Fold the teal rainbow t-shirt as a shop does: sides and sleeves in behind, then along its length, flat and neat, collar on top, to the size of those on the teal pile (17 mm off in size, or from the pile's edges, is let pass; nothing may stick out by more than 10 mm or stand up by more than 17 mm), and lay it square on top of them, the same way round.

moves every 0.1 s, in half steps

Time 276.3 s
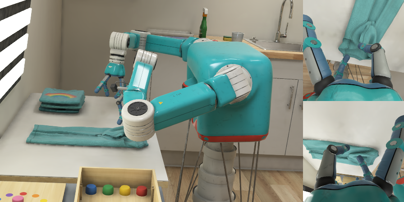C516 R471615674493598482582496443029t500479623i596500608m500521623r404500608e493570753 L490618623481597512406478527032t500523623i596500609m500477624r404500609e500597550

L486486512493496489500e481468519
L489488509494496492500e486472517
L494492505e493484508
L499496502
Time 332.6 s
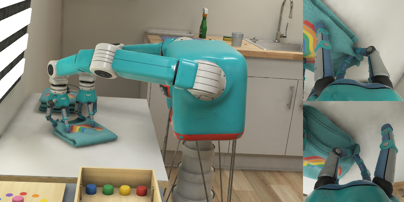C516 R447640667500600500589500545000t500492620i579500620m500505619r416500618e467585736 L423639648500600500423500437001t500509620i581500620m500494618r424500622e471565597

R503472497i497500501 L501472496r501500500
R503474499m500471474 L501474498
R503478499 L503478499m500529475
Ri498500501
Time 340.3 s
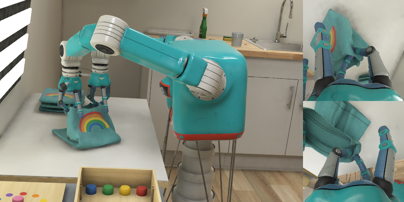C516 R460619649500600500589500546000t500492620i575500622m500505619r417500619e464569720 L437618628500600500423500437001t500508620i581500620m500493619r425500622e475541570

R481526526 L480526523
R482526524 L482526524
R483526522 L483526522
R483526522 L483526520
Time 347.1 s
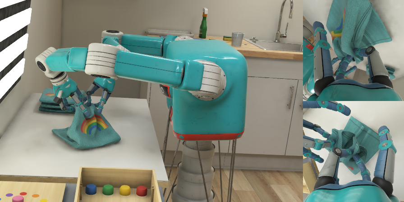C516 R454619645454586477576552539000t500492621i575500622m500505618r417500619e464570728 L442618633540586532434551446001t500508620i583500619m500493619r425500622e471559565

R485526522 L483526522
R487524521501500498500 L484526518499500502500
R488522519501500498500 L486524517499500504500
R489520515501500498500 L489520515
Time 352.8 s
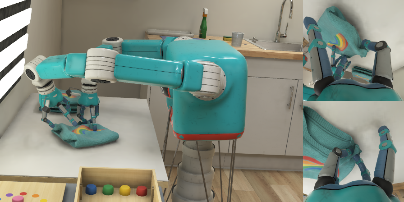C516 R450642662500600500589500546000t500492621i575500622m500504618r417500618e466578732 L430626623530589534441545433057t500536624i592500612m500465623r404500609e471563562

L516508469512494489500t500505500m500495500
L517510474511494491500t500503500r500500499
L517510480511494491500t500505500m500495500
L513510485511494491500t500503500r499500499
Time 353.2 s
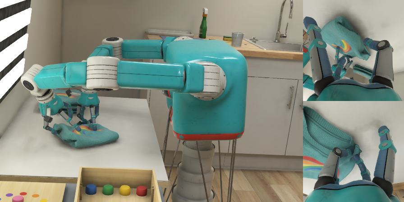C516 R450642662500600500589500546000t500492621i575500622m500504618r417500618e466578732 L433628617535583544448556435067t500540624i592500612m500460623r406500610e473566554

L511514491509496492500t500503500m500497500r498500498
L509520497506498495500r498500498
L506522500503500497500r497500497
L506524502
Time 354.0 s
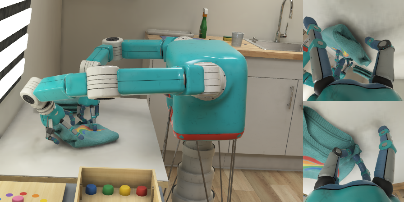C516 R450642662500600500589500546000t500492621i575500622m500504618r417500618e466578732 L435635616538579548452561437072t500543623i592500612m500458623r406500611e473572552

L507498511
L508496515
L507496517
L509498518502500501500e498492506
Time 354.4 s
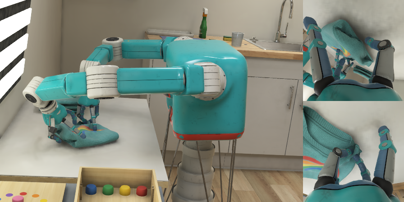C516 R450642662500600500589500546000t500492621i575500622m500504618r417500618e466578732 L436635619538579548452561437072t500543623i592500612m500458623r406500611e473572553

L511498518e498492506
L515496519e499496502
L519496519
L520496517
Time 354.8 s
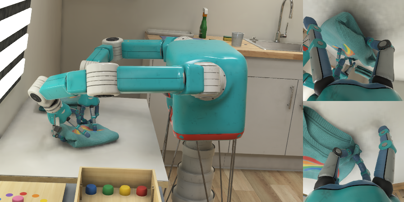C516 R450642662500600500589500546000t500492621i575500622m500504618r417500618e466578732 L440635624538579549452562438072t500543623i592500612m500458623r406500611e473570553

L520496517
L521496515
L521496515
L521496515
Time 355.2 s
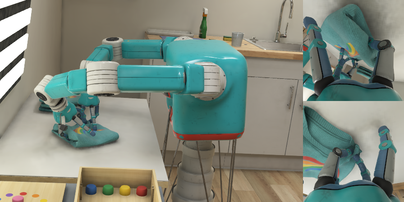C516 R450642662500600500589500546000t500492621i575500622m500504618r417500618e466578732 L444634627538579549452562438072t500543623i592500612m500458623r406500611e473569553

L519496514
L517496514
L515498513
L513498511
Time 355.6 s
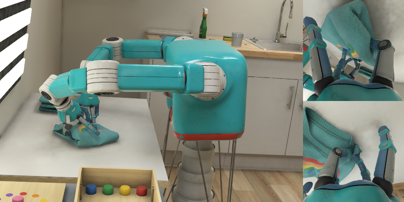C516 R450642662500600500589500546000t500492621i575500622m500504618r417500618e466578732 L447634630538579549452562438072t500543623i592500612m500458623r406500611e473568553

L512496508
L507496504
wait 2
Lt500499499
hold
L499494497
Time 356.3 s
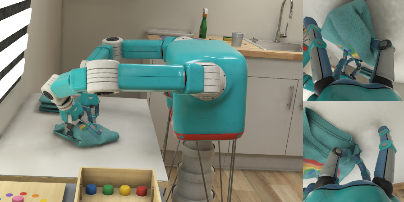C516 R450642662500600500589500546000t500492621i575500622m500504618r417500618e466578732 L448634631538579549452562438072t500543623i592500612m500458623r406500611e473568553

L494490494
L488488490
L487490488t500501501
L485494487
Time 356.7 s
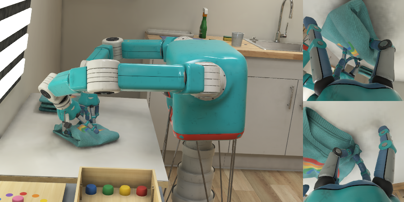C516 R450642662500600500589500546000t500492621i575500622m500504618r417500618e466578732 L446633629538579549452562438071t500542623i592500612m500458623r406500611e473568552

L483496486
L484496484
L483494482
L481494481
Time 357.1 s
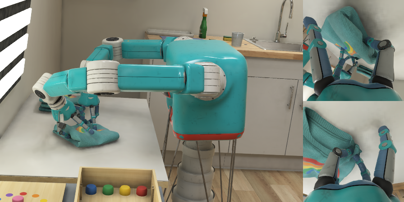C516 R450642662500600500589500546000t500492621i575500622m500504618r417500618e466578732 L443632626538579549452562438072t500543623i592500612m500458623r406500611e473568552

L480494483
L482494484
L482492484
L485492487
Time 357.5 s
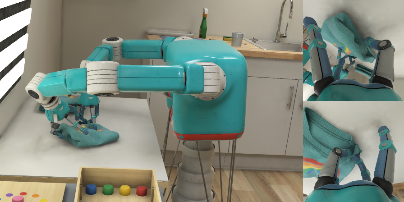C516 R450642662500600500589500546000t500492621i575500622m500504618r417500618e466578732 L437631622538579549452562438072t500543624i592500612m500458623r406500611e473569553

L487492489
L488492490
L490492491
hold
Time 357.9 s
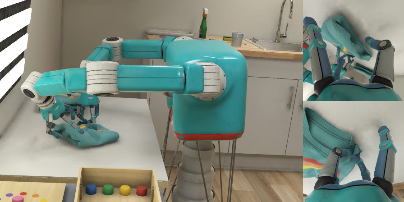C516 R450642662500600500589500546000t500492621i575500622m500504618r417500618e466578732 L434630619538579549452562438072t500543624i592500612m500458623r406500611e473569554

hold
hold
L502494501495502503500t500498499m500503499r497500498
L502492501492504506500t500491499i503500498m500513498r499500499
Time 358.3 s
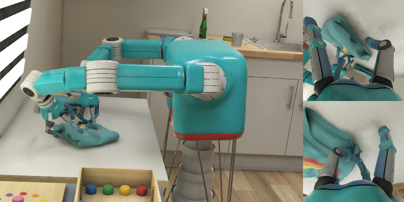C516 R450642662500600500589500546000t500492621i575500622m500504618r417500618e466578732 L434630619537580547450560437069t500542623i592500612m500459623r405500610e473569554

L503490503491504510500t500495500i504500496m500505500r498500498
L505488504491504510500t500495500m500504500
L505488504489504509500t500496500m500502501
L505490504488506511500i501500499m500505499
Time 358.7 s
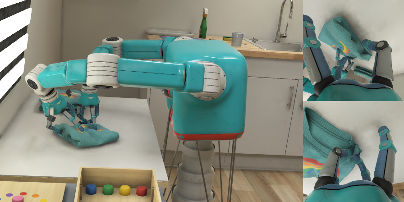C516 R450642662500600500589500546000t500492621i575500622m500504618r417500618e466578732 L435628620532586539444551434056t500535623i596500609m500466623r404500609e473564555

L505490506486506512500t500486496i498500502m500520494r503500503
L506488506486506512500t500494500i501500500m500506500r499500500
L508490507486508512500t500494501m500504501
L508492507485508514500t500494499i498500502m500507499r501500501
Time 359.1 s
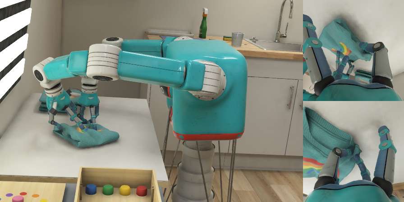C516 R450642662500600500589500546000t500492621i575500622m500504618r417500618e466578732 L436627621526593528436538433037t500526623i596500608m500475622r405500609e473558557

L510494509485508514500t500499501i500500499m500500502r499500499
L512496510485508514500t500493501i500500499m500505502
L515498511485508514500t500494500i501500499m500504500
L517500514488506513500t500490496i499500501m500515494r501500501
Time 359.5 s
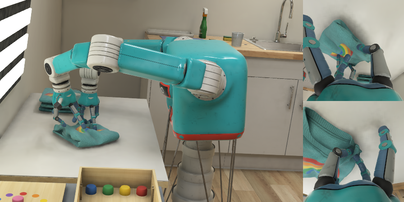C516 R450642662500600500589500546000t500492621i575500622m500504618r417500618e466578732 L438627623517597516429523433023t500518622i596500608m500481622r405500610e473553560

L517502514488506513500t500498500i501500500m500503500r499500499
L517504514488508513500t500499502m500501502
L515504513489508513500m500499503r498500498
L513506511489506513500t500497501m500503501
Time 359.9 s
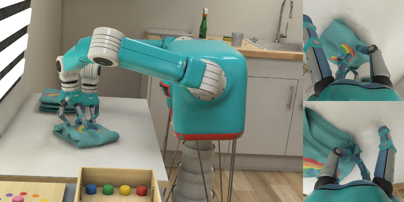C516 R450642662500600500589500546000t500492621i575500622m500504618r417500618e466578732 L441629625507600507424510436017t500516623i597500608m500485623r406500610e473549564

L511508505490504512500t500495500m500505500
L507514504493502508500t500494500m500505500
L503522503494502506500t500494500m500505500
L504528501t500495500m500505500
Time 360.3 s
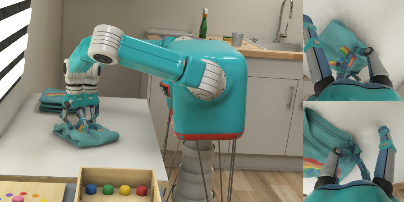C516 R450642662500600500589500546000t500492621i575500622m500504618r417500618e466578732 L442633626501600501422502437005t500509624i596500608m500490624r406500610e473547568

L502528501497500503500t500494500m500506500
L501526498t500494500m500506500
L497524497t500494500m500507502
L495524494t500494499m500508500
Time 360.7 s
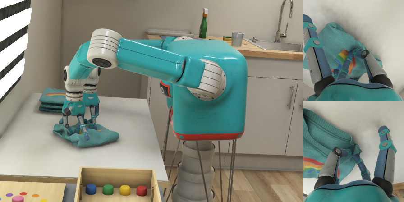C516 R450642662500600500589500546000t500492621i575500622m500504618r417500618e466578732 L441640626500600500422500437000t500504624i596500608m500494627r406500610e472551569

L494520492t500490494i499500501m500517491r499500499
L494514494t500478484i497500503m500536474r501500501
L497510495t500471475i494500505m500547456r504500503
Lt500472475i493500505m500548454r505500504
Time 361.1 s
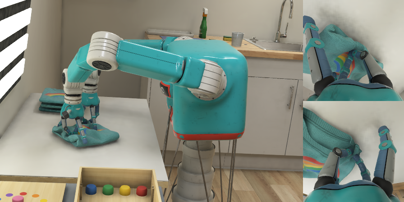C516 R450642662500600500589501546000t500492621i575500622m500504618r417500618e466578732 L440641625500600500422500437000t500500622i592500612m500495627r409500613e471553569

Li494500504m500548453r506500504
Li495500504r505500504
Li494500504m500548452r506500504
Lr506500504
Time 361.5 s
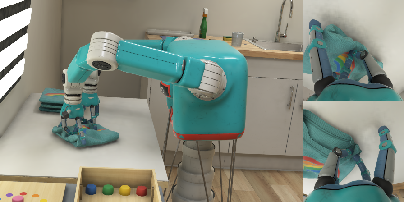C516 R450642662500600500589500546000t500492621i575500622m500504618r417500618e466578732 L440641625500600500422500437000t500500622i585500617m500495627r415500617e471553569

Li495500503r503500502
Li495500503r503500502
hold
Lr501500501
hold
Lr499500499
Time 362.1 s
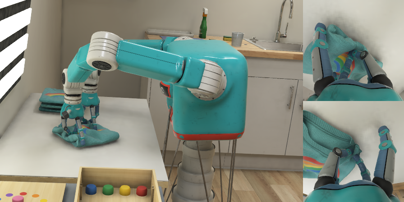C516 R450642662500600500589501546000t500492621i575500622m500504618r417500618e466578732 L440641625500600500422500437000t500500622i579500621m500495627r417500619e471553569

L501498496i499500500r498500499
L501486496
L501474498i499500500
L502464501i498500501m500547455
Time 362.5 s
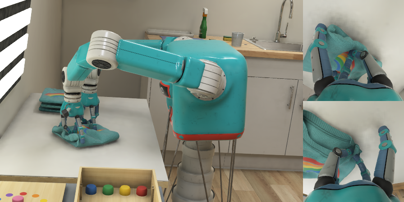C516 R450642662500600500589500546000t500492621i575500622m500504618r417500618e466578732 L440639624500600500422500437000t500500622i578500621m500495627r417500619e472551568

L500464500503498497500t500478481i502500499m500542463r496500497
L498468499509498492500t500490492i511500494m500525482
L495472496512498487500t500509500i516500490m500497496r492500494
L493476496513496485500t500507501i514500490m500498497r492500494
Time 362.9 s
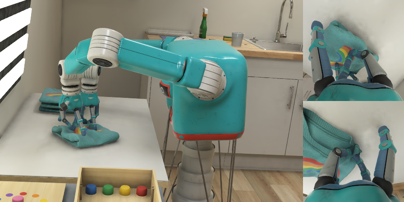C516 R450642662500600500589500546000t500492621i575500622m500504618r417500618e466578732 L440632624506600506423508436000t500502622i587500616m500495626r415500617e473550565

L489476495513496485500t500511502i509500493m500493497r492500494
L487478494513496485500t500505502i503500497m500498499
L483482493513496485500t500508500i503500497m500491499
L483486495512496487500t500502500i503500497m500497500r497500497
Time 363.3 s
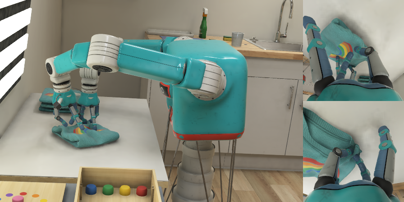C516 R450642662500600500589500546000t500492621i575500622m500504618r417500618e466578732 L437628623517597516427523435008t500512623i593500612m500490623r408500612e472554562

L483488495511498487500t500508500i502500498m500490500r497500497
L483490493510498488500t500502500m500497500r497500497
L485494493509498490500t500507500m500492500r498500498
L487496494507498492500i502500498m500495500
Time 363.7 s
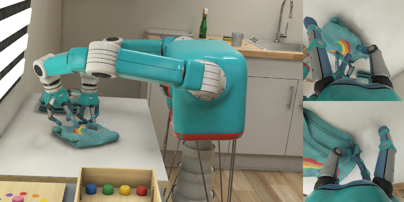C516 R450642662500600500589500546000t500492621i575500622m500504618r417500618e466578732 L433626622525594524431535436021t500517623i592500612m500483623r409500613e472558562

L492498498504498495500i502500498
L498498499i502500498
Lr496500497
hold
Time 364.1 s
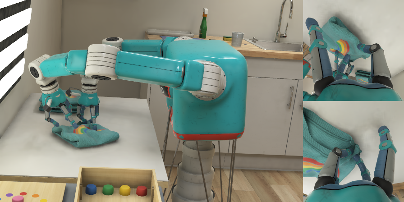C516 R450642662500600500589500546000t500492621i575500622m500504618r417500618e466578732 L432626622527593526432537436029t500521623i590500614m500479623r410500614e471559562

Li504500497
R504498501t500519486i504500498m500477481r498500498 Lr497500497
R509498505t500507496i512500494m500492495r494500496 Lr497500497
R510498507t500491502i516500491m500512504r492500494 Li503500497r497500497
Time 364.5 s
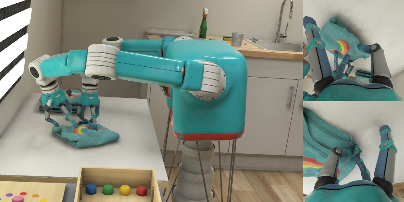C516 R451642663500600500589500546000t500492621i579500620m500505619r415500617e466578733 L432626622527593526432537436029t500521623i593500611m500479623r407500612e471559562

R510498507t500493503i513500492m500511505r491500494 Li503500497
R509490505t500487502i508500494m500518504 Li503500497
R506478502499498502500t500492501m500508502
R502470501499498504500t500492500i503500497m500506500r496500496
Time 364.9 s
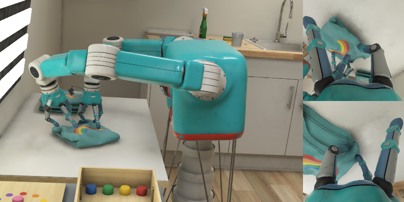C516 R452641664500600499589501546023t500481623i592500613m500518623r408500612e466577735 L432626622527593525432537436029t500521623i593500611m500479623r407500611e471559562

R504466501499498504500t500498500i503500497
R506466500499496504500t500499500i503500497m500503500
R506464500496496505500t500499500i502500498m500504500
R506466502496492505500t500498500
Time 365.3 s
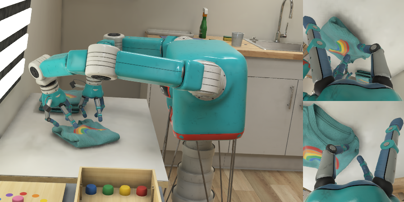C516 R453633664496600498587505549032t500477623i592500612m500522623r404500609e466573736 L432626621527593526432537436029t500521623i593500611m500479623r407500611e471559562

R507468504497488503500t500498500i502500498m500503500r499500500
R510468507497486503500t500496500m500505500
R513468512499484504500t500498500m500503500
R514470517499484504500t500495500m500505500
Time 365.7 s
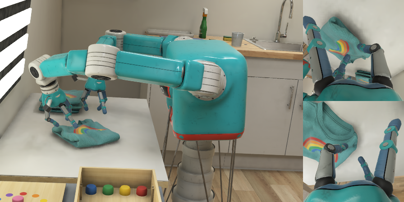C516 R454627666493600495582508557040t500474623i590500614m500527623r403500608e467570740 L432626622527593526432537436029t500521623i593500611m500479623r407500611e471559562

R515472519497486503500t500497500m500502500
R516476522497486503500t500494500m500506500
R516480524497486501500t500498500m500503500
R516484524497488501500t500495500m500505500
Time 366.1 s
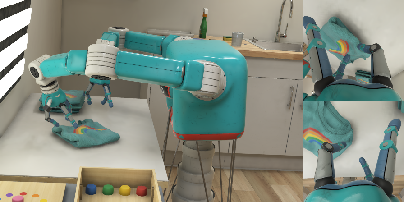C516 R457622670491599492575512566050t500468623i590500614m500531623r404500608e469567746 L432626622527593526432537436029t500521623i593500611m500479623r407500611e471559562

R514486521499488504500t500498500m500503500
R513490519499490502500t500496500m500504500
R511492518499492502500
R509494511
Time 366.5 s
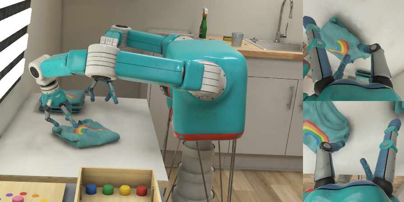C516 R460620675490599490569514571057t500465623i590500614m500535623r404500608e472566752 L432626622527593526432537436029t500521623i593500611m500479623r407500611e471559562

R505496504500498500500
hold
hold
R506498495497498501500 L507496504t500498500i503500497m500501500
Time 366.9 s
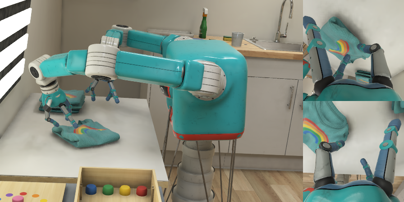C516 R460620675490599490568514572059t500464623i590500614m500536623r404500608e472566752 L432626622527593525432537436029t500521623i593500611m500479623r407500611e471559562

R510500488494496505500e500498500 L512498508500502500500t500495498i503500498m500506498r497500498
R512500483492494506500 L513498511t500497500i503500497m500503500r497500497
R512502481492492506500 L515498511503502499500t500494497i502500498m500509496r498500498
R515504479492492506500 L517498512t500498501i502500498m500501501r498500498
